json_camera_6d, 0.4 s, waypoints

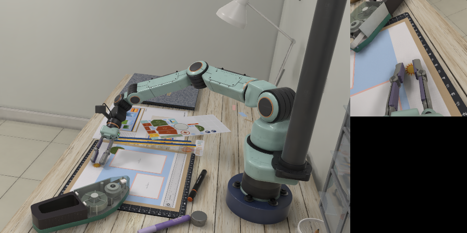R -223 122 1155, -29 82 -49, -95 -19 24, 17. Camera 637, 8 -90 -42
{"arm": {"position": [-0.223, 0.122, 1.155], "rotation": [-0.104, -0.540, -0.835, -0.951, -0.192, 0.243], "gripper": 0.017}}

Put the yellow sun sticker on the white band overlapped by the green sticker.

{"arm": {"position": [-0.226, 0.125, 1.157], "rotation": [-0.098, -0.539, -0.837, -0.954, -0.188, 0.233], "gripper": 0.008}}
